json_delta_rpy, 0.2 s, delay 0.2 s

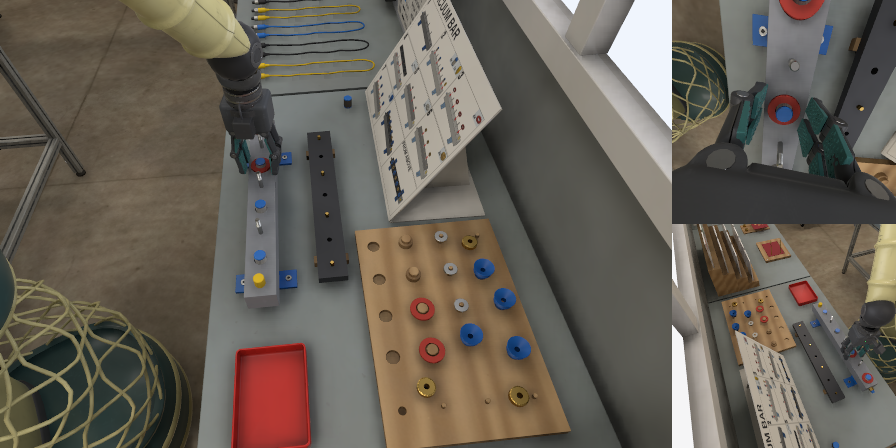R 677 -86 72, 0 -1 -100, 80 -60 1, 51. Camera 485 -692 668, 31 52 -80, 84 -54 -3

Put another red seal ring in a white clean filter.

{"arm": {"position": {"x": 3.9, "y": -16.4, "z": 18.8}, "rotation": {"roll": 0.1, "pitch": 0.0, "yaw": -0.5}}}
